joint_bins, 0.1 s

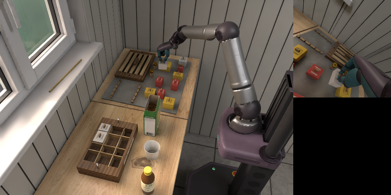R joints 46 38 -2 77 41 44 -70, 540 -377 143, 0 0 -100, 100 -2 0, 0, tips 15 38 124, 16 54 126, 6 45 63, -10 43 55, -22 42 51. Torso joints 681. Base. Camera 284 886 1052, 20 -70 -69, -96 -27 -1

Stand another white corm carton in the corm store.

119 121 127 135 125 124 137 2 128 128 128 128 128 128 128 128 128 128 128 128 128 128 128 128 128 128 128
